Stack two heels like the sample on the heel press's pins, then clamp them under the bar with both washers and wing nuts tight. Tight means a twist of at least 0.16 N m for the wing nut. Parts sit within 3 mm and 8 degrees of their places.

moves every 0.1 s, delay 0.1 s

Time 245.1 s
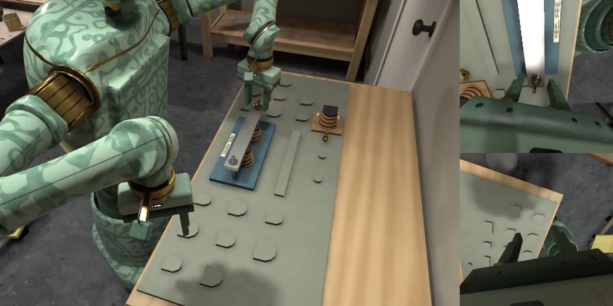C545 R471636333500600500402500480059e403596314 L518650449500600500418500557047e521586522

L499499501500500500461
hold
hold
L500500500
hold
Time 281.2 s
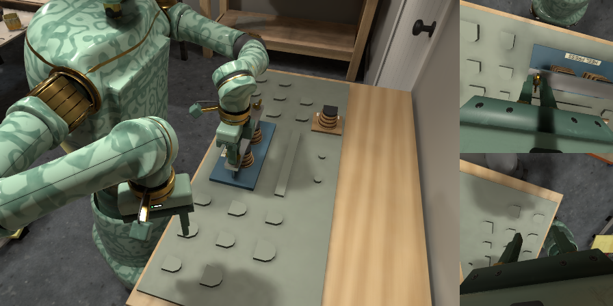C545 R471636333500600500402500480059e403597313 L501650395500600500541500591015e512615464

L499500500500553500500
L499501500500553499500
L499501500499553500500
L499500500499553500500
L499500500500553500500
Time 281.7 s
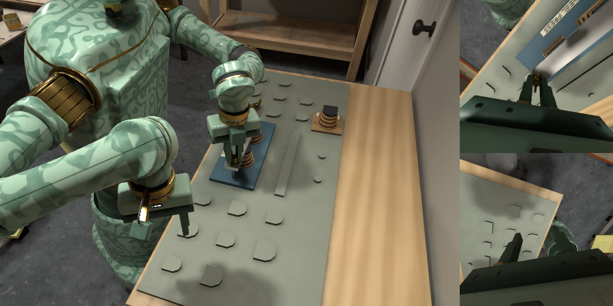C545 R471636333500600500402500480059e403597313 L502650395500600500599500517015e509622462

L499501500500553500500
L499501500499552500500
L499500500499552500500
L499501500500544500500
L499501500500533499500
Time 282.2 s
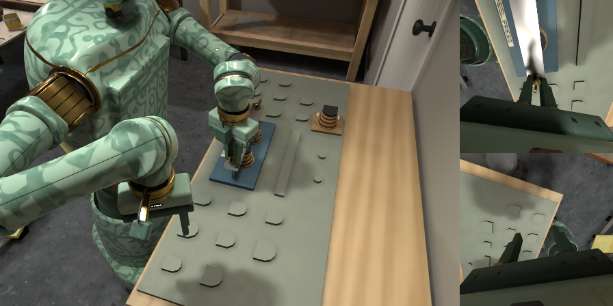C545 R471636333500600500402500480059e403597313 L502650395499600500569500428015e507627460

L500501500500519499500
L500501500500507500500
hold
hold
L500500500500500500500
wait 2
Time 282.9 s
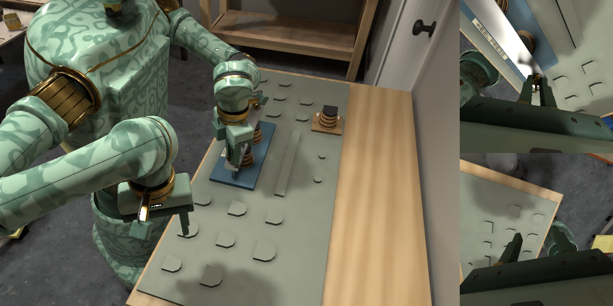C545 R471636333500600500402500480059e403597313 L502650395500600500542500409015e507626460

hold
L500500500500500500500
hold
hold
hold
L500500500500500500532
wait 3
L499499501500499500500
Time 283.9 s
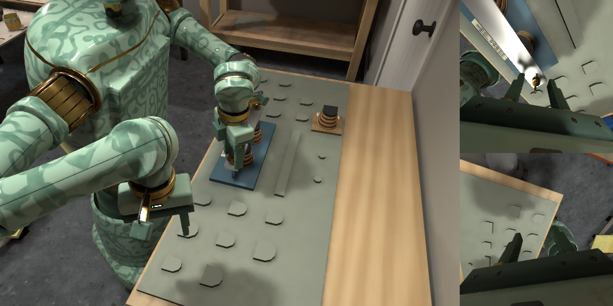C545 R471636333500600500402500480059e403597313 L502650395500600500542500409046e507626460

L499499501500489500500
L499500500500478500500e507490505
L499500500500464500500e512477509
L501499500499453500500e513473510
L501498500499447500500e510477508
